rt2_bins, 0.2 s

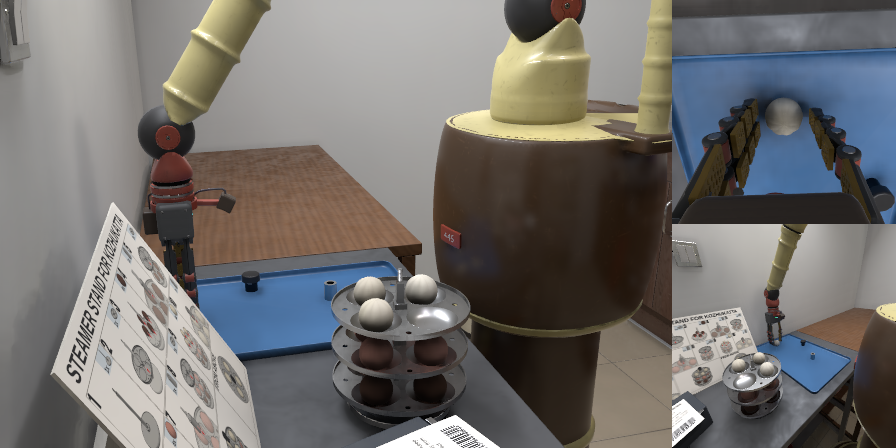R 655 -73 44, 0 0 -100, -17 -99 0, 54. Camera 799 912 490, -37 -88 -31, -92 39 -2

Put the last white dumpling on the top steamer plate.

0 128 128 124 128 128 128 186
